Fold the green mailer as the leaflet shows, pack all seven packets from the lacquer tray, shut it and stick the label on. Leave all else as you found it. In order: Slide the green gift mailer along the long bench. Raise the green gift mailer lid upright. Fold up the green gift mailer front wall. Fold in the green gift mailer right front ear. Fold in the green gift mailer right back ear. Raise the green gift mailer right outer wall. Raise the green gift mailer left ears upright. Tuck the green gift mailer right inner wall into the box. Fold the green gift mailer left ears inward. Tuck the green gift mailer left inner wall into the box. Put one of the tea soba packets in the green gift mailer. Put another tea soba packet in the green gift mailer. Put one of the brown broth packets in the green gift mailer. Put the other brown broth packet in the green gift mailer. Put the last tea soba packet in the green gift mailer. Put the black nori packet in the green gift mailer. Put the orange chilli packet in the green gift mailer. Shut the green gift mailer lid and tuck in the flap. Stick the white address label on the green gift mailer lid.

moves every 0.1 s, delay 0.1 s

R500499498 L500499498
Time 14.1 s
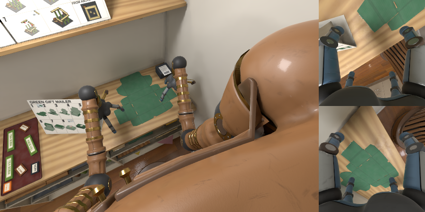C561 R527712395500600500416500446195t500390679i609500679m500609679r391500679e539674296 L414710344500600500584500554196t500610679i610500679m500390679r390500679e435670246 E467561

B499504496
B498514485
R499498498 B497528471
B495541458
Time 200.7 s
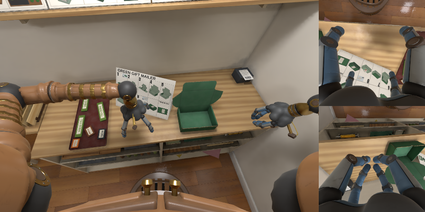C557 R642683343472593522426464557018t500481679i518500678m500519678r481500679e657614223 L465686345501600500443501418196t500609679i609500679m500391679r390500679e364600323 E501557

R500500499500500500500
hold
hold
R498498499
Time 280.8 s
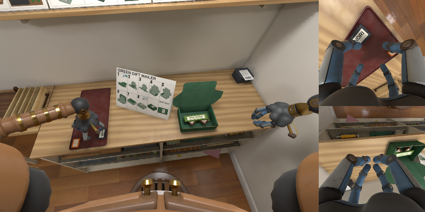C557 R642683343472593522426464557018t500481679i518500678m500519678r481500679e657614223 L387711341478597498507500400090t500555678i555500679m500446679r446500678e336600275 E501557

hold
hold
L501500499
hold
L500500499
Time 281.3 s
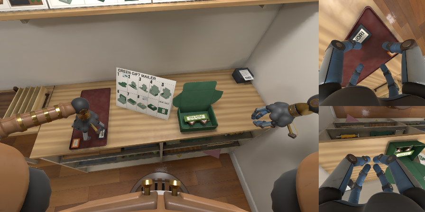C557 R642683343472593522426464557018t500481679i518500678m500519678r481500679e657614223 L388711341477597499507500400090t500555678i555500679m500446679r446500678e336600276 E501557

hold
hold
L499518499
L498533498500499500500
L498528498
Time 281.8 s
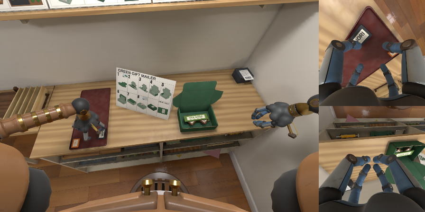C557 R642683343472593522426464557018t500481679i518500678m500519678r481500679e657614223 L387714342477597498507500400090t500555678i555500679m500446679r446500678e337602276 E501557

L497514498
L494506498
L487505497
L477505496i503499502e496493495
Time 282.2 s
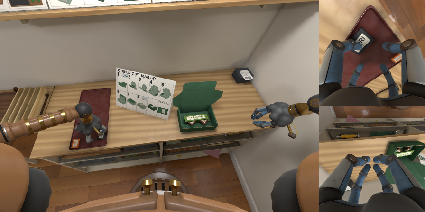C557 R642683343472593522426464557018t500481679i518500678m500519678r481500679e657615223 L386722341479598499507500400090t500555678i552500677m500446679r446500678e337606274 E501557

L471504496i504499502e494490493
L474501497i504500503
L482498497i505500503
L493493498500500501500
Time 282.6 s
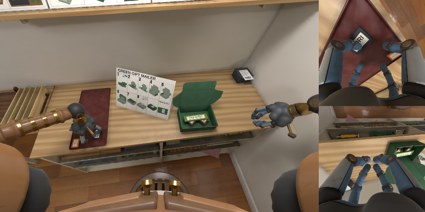C557 R642683344472593522426464557018t500481679i518500678m500519678r481500679e657614224 L377721341479598499507500400090t500555678i555500678m500446679r446500678e335601270 E501557

L504489499500500498500
L517489500501500493500i499500500
L524492500501500488500i497500499
L525495501501500487500
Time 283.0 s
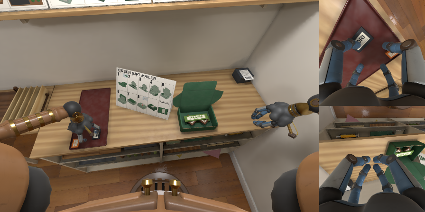C557 R642683343472593522426464557018t500481679i518500678m500519678r481500679e657614223 L381717340486599499507500400090t500555678i557500680m500446679r446500678e334601266 E501557

L522497502501500489500e500503495
L513498502501500493500
L504499500
hold
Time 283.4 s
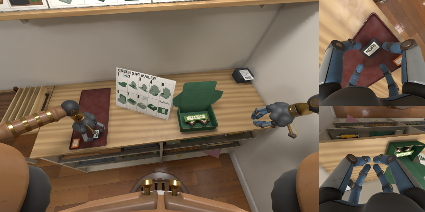C557 R642683343472593522426464557018t500481679i518500678m500519678r481500679e657614223 L389716342500600500508500400090t500555678i555500679m500446679r446500678e334601265 E501557

hold
L501514497
L503527496500501500500
L503526497
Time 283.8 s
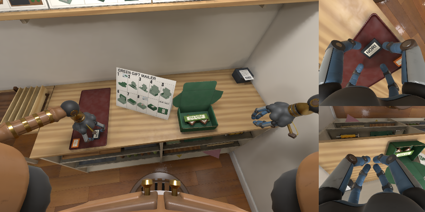C557 R642683343472593522426464557018t500481679i518500678m500519678r481500679e657614223 L389721341500600500507500400090t500555678i555500679m500446679r446500678e336605265 E501557

L500517499
L499508499
L499504498
hold
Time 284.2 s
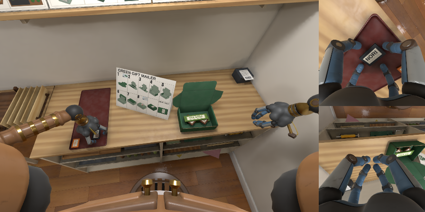C557 R642683343472593522426464557018t500481679i518500678m500519678r481500679e657614223 L390726341500600500506500400090t500555678i555500679m500446678r446500678e336608265 E501557

Lm500499501
Lt500498501i498500501m500502501r501500501
Lt500492500i492500500m500508500r507500500
Lt500488500i488500500m500512500r511500500
Lt500488500i488500500m500513500r512500500
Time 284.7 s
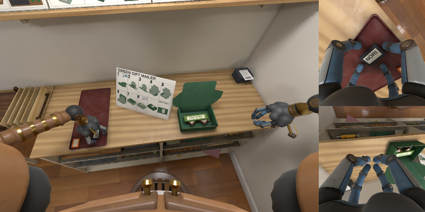C557 R642683344472593522426464557018t500481679i518500678m500519678r481500679e657615224 L390726341500600501507501400082t500551679i552500679m500449679r448500679e336608265 E501557

Lt500488500i488500500m500512500r511500500
Lt500501500i488500500m500499500r511500500
Li488500500r512500500
Li488500500r512500500
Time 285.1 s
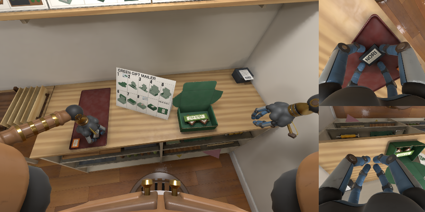C557 R642683344472593522426464557018t500481679i518500678m500519678r481500679e657615224 L390726341500600500507500400071t500545679i537500679m500454679r462500679e336608266 E501557

Li488500500r512500500
L499502498t500496499i495500498m500506499r504500498
L499500498t500487496i484500491m500518494r516500491
L499496499t500479492i473500483m500529488r527500483
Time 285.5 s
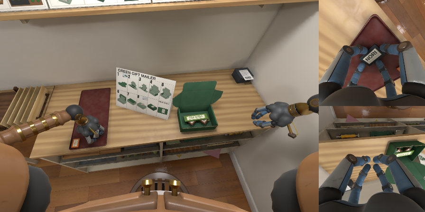C557 R642683344472593522426464557018t500481679i518500678m500519678r481500679e657615224 L390726341500600500507500400070t500545679i532500680m500455679r467500680e336608265 E501557

L499488499t500478491i470500482m500531486r530500482
L500479498t500487494i479499488m500521490r521500488
L500472498t500487494i477499487m500521490r522500487e493482500
L500471498t500486494m500522490r523499487
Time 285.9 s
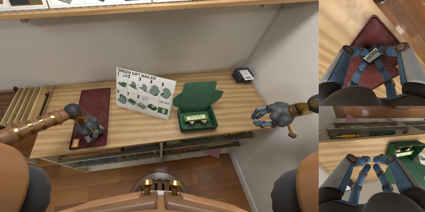C557 R642683343472593522426464557018t500481679i518500678m500519678r481500679e658614223 L390721340500600500507500400056t500538676i527501676m500462676r472501676e336605264 E501557

L500474498t500485493i475499486m500524489r525499486
L501485498
L500495499
hold
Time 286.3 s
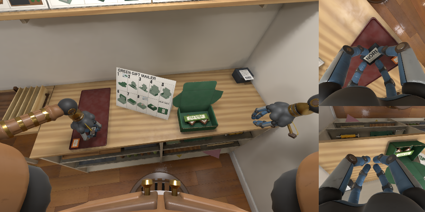C557 R642683343472593522426464557018t500481679i518500678m500519678r481500679e657614223 L390710340500600500507500400056t500538677i527501677m500462676r472501676e333599264 E501557

hold
L514499500500502500500
L530497500500504500500
L540496501500506500500e508508526
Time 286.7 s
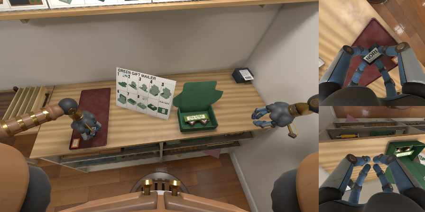C557 R642683343472593522426464557018t500481679i518500678m500519678r481500679e658614223 L395710340500600500505500400056t500538677i527501677m500462677r472500676e334600267 E501557

L546496502500508500500e511509532
L553496503500509500500e515512538
L559496504500509500500e520516543
L562495504500510500500e525517547
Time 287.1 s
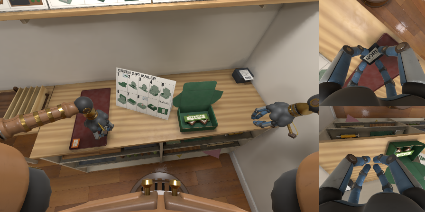C557 R642683343472593522426464557018t500481679i518500678m500519678r481500679e657614223 L413709341500600500494500400056t500538677i527501677m500462677r473500676e338603278 E501557

L565494504500511500500e529517549
L568494504500511499500e535518551
L571494503500511499500e541518552
L573495502500512499500e548518552
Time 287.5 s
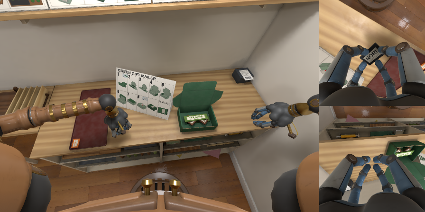C557 R642683343472593522426464557018t500481679i518500678m500519678r481500679e657614223 L441706344500600500479500402056t500538677i527501677m500462677r473500676e351611299 E501557

L574496503501512500500e555517551
L574496503501512500500e559515548
L573495504500511499500e561512544
L571495505500510499500e562509539
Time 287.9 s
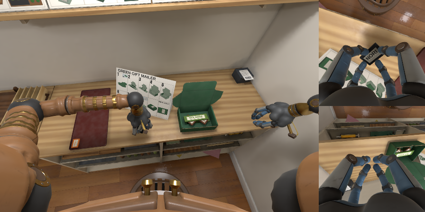C557 R642683343472593522426464557018t500481679i518500678m500519678r481500679e657615223 L478705345499600500459499409056t500538677i527501677m500462677r473500676e381619326 E501557

L569495505501510499500e564506534
L566495506501509499500e563502529
L563495509501508499500e562500524
L561496512501507499500e561498520
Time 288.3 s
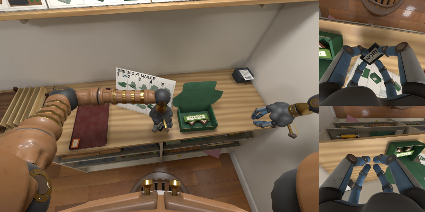C557 R641683343472593522426464558018t500481679i518500678m500519678r481500679e657614223 L504703348499600500448499414056t500538677i527501677m500462677r472500676e402620337 E501557

L560497514501506498500e560495516
L560498516501506498500e561493513
L560498518501505499500e562492509
L560499518501505499500e563492505
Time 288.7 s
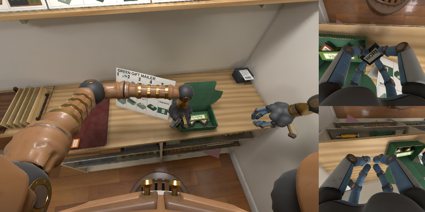C557 R641683343472593522426464557018t500481679i518500678m500519678r481500679e656614222 L532702353499600499440499420056t500538677i527501677m500462677r472500676e429619344 E501557

L560499519501504498500e563491501
L560502519e565490496
L558507519e566490491
L545516517
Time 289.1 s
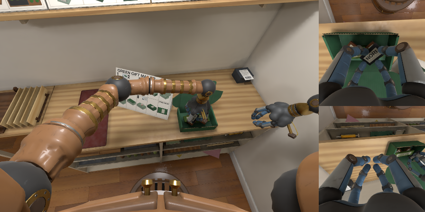C557 R641683343472593522426464558018t500481679i518500678m500519678r481500679e656614222 L562703362499600498436498424056t500538677i527501677m500462677r472500677e465614343 E501557

L529523515
L512522510
L501515505
L497507502
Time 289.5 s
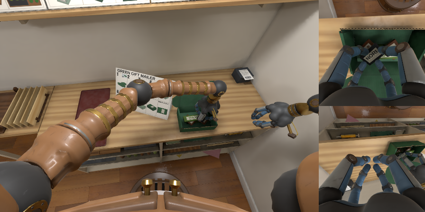C557 R640683343472593522426464557018t500481679i518500678m500519678r481500679e655614222 L573712367499600499436498424056t500538677i527501677m500462677r472500677e476615338 E501557

hold
hold
hold
hold
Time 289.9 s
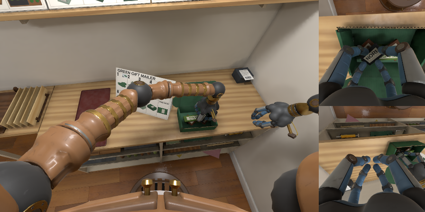C557 R641683343472593522426464557018t500481679i518500678m500519678r481500679e656614222 L574713367500600500436500423056t500538677i527501677m500462677r472500677e477616338 E501557

hold
Lt500488494i479499488m500521490r521500488
Lt500499498i498499496m500507496r502500496
Lt500512501i520499501m500489501r481500501
Lt500517503i528499503m500483503r473499503
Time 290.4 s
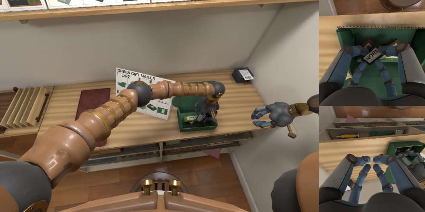C557 R641683343472593522426464557018t500481679i518500678m500519678r481500679e656614222 L574713367500600500436500423057t500539676i528501676m500463676r472501675e476616338 E501557

Lt500516503i527499504m500481504r474499504
Lt500507502i514500502m500490502r486500502
Lt500502500i504500500m500497500r495500500
Lr499500500
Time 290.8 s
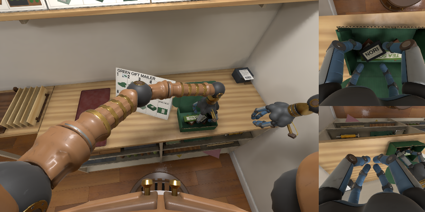C557 R641683343472593522426464557018t500481679i518500678m500519678r481500679e656614222 L574713367500600500436500423091t500555679i555500679m500445679r445500679e476616338 E501557

hold
hold
L498494499
L498486499
L496480495
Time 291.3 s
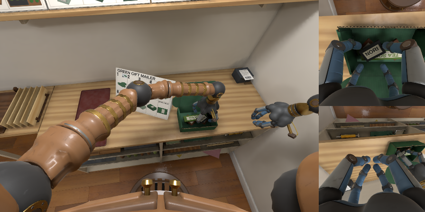C557 R641683343472593522426464557018t500481679i518500678m500519678r481500679e656614222 L573711367500600500436500423091t500555679i554500679m500445679r445500679e475615339 E501557

L491479489e490492508
L477481485
L458485485
L441489486e442507511
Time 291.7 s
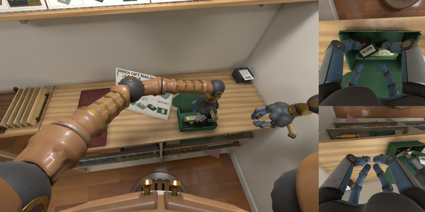C557 R640683343472593522426464557018t500481679i518500678m500519678r481500679e655614222 L564703362501600501436501423091t500555679i555500679m500445679r445500679e461614344 E501557

L433491487e436505508
L431494485e436507502
L434498482499498501500e438509495
L436502480498495500500e439511490
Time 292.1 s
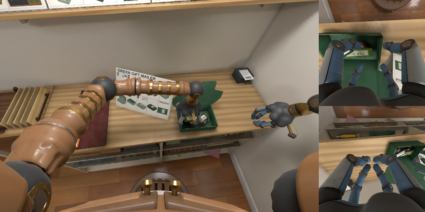C557 R641683343472593522426464557018t500481679i518500678m500519678r481500679e656614222 L539700357501600501436502423091t500555679i555500679m500445679r445500679e439616346 E501557

L436505480498492499500e437512484
L435505481498490498500e436512478
L436504482498490498500e437508474
L436503484498491499500e439505471
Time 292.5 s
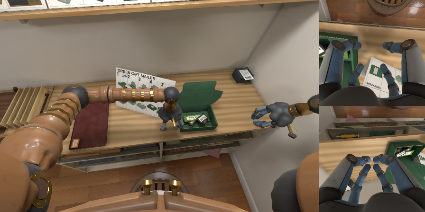C557 R641683343472593523426464557018t500481679i518500678m500519678r481500679e656614222 L512702349505600500446503416091t500555679i555500679m500445679r445500679e409622339 E501557

L437503487498491499500e441502468
L438503488498491498500e441498465
L437502488498491498500e442495460
L435502488498491498500e444492456
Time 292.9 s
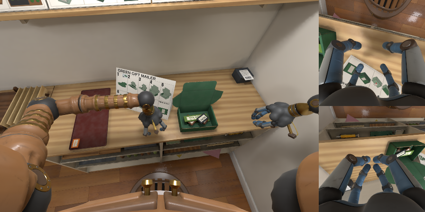C557 R641683343472593523426464557018t500481679i518500678m500519678r481500679e657614223 L482703343509600499460503409091t500555679i555500679m500445679r445500679e375622319 E501557

L435502489498491498500e446488453
L434501491498491498500e450486450
L433501491498491498500e453483447
L433502490498490498500e457480444
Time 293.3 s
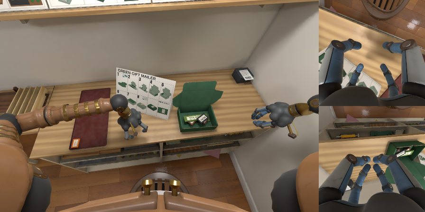C557 R642683343472593523426464557018t500481679i518500678m500519678r481500679e657614223 L458703339513599499471503404091t500555679i555500679m500445679r445500679e357618302 E501557

L433502488499490498500e462478442
L432503488499491498500
L432503489499491498500
L432503489498491498500
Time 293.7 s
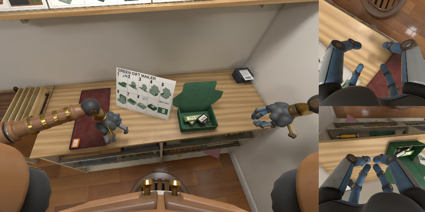C557 R642683343472593523426464557018t500481679i518500678m500519678r481500679e657615223 L429705335517599500485502401091t500555679i555500679m500445679r445500679e340609276 E501557

L435503489499492498500
L438503490499493498500
L440503490499493498500e491479463
L441504490499494498500
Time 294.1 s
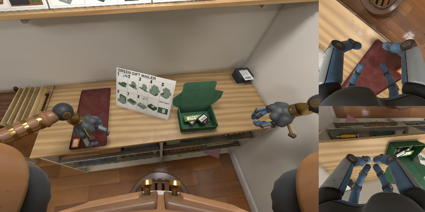C557 R642683343472593522426464557018t500481679i518500678m500519678r481500679e657615224 L398706330521598501498501400091t500555679i555500679m500445679r445500679e331597249 E501557

L446505491499495499500
L451505492500496500500
L461509494500498500500
L470513495
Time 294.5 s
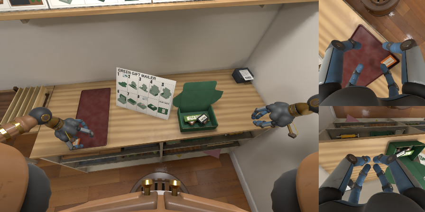C557 R642683344472593522426464557018t500481679i518500678m500519678r481500679e658614224 L377709328523597501504500400091t500555679i555500679m500445679r445500679e331593239 E501557

L483510496
hold
L500500499
hold
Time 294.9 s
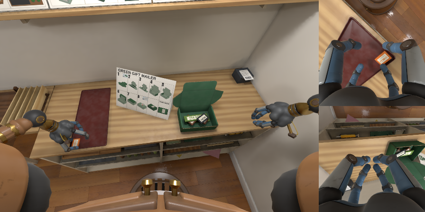C557 R642683344472593522426464557018t500481679i518500678m500519678r481500679e658614224 L372712327523597501504500400091t500555679i555500679m500445679r445500679e331594238 E501557

hold
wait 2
L501499500
hold
L500499499
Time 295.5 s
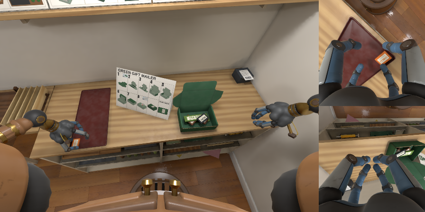C557 R642683344472593522426464557018t500481679i518500678m500519678r481500679e658614224 L372712327522597501504500400091t500555679i555500679m500445679r445500679e331594238 E501557

hold
hold
L501517499500497500500e503511502
L501532498500494500500e506520502
L501527499
